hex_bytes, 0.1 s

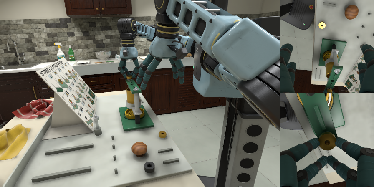R -57 181 780, 0 100 0, -99 0 11, 22, tips 18 -19 130, 19 20 131, -19 5 131, -19 -5 131. L 58 135 493, -10 97 23, -93 -1 -36, 112, tips 18 66 131, 19 -66 131, -19 -67 131, -19 66 131. Base. Camera 377, -1 34 94, 100 4 0

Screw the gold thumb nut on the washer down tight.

8027EE8018017FE8F1EF0800800800800800800800800800800800800800800800800800800000800800800800800800800800800800800800800800800
